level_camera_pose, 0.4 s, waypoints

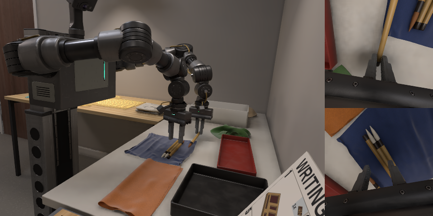R 72 316 850, 0 100 0, -74 0 67, 41. L 201 339 1026, -1 100 -1, -93 0 38, 11. Base. Camera 1161, 1 22 98, 100 -5 0
R518579463500600500426500567041 L550585507499600499407500538011 B500500500

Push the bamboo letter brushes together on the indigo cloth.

R518578460500600500444500583041 L549584506499600499407500538006
